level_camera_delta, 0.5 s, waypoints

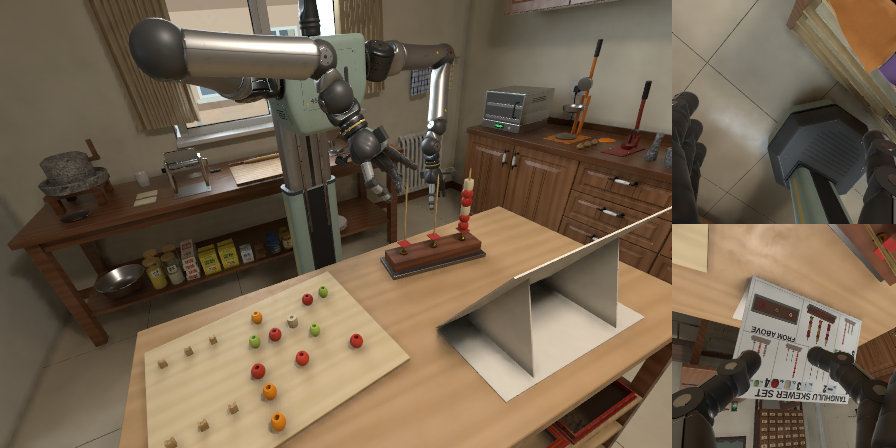R 98 291 635, 46 84 -29, 54 0 84, 37, tips 0 -28 145, 23 98 133, 0 27 147, -23 101 130. L 378 621 1216, 11 99 -13, -45 -7 -89, 126, tips 0 76 145, 23 -74 147, 0 -74 147, -23 -74 147. Base. Camera 1431, -5 50 87, 100 9 0

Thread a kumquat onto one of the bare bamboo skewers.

R351599425500503501501t500500500i500505495m500499500r500501499 L500500500500500500500 B500500500
